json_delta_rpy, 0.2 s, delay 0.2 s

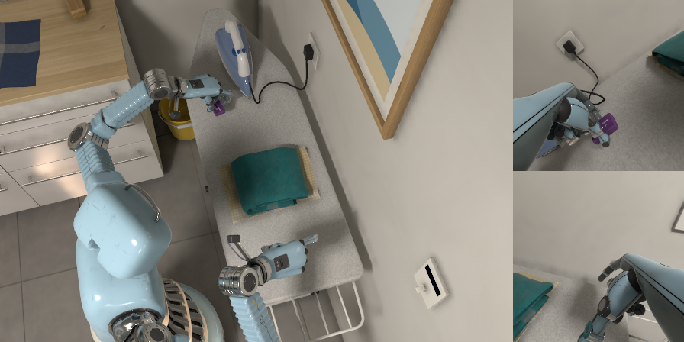R 481 -10 1030, 0 50 -87, 100 0 0, 73, tips 16 22 126, 17 156 128, 7 69 81, -9 63 71, -21 61 63. L 400 523 949, 0 -1 -100, -99 -17 0, 9, tips 18 -66 127, 16 -113 127, 7 -69 80, -10 -64 58, -22 -62 51. Camera 289 -427 2337, 11 44 -89, 97 -26 -1

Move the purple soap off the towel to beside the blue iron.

{"right": {"grip": 0.67}, "left": {"position": {"x": 0.1, "y": 0.1, "z": -15.2}, "rotation": {"roll": 0.1, "pitch": -0.1, "yaw": 0.2}, "grip": 0.00}}
